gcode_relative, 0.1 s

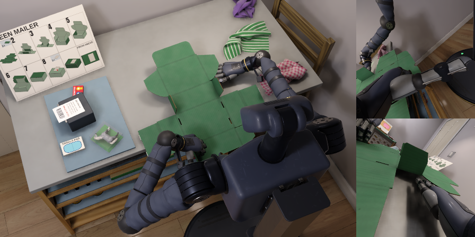R 625 -148 771, 7 36 -93, 25 89 37, 29, tips 56 104 74, 27 143 97, 4 152 102, -18 145 97, -40 123 85. L 319 120 794, 4 0 -100, 0 100 0, 65, tips 122 -1 32, 21 -80 125, 4 -81 125, -13 -81 122, -33 -82 110. Base. Camera -342 435 2307, 48 -18 -86, -35 -94 0

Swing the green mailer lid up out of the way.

T1 G91 G1 X0.0 Y0.0 Z0.0 A0.0 B0.0 C0.0 S29.0
T2 G91 G1 X1.2 Y-0.2 Z10.1 A0.0 B0.0 C0.0 S64.5
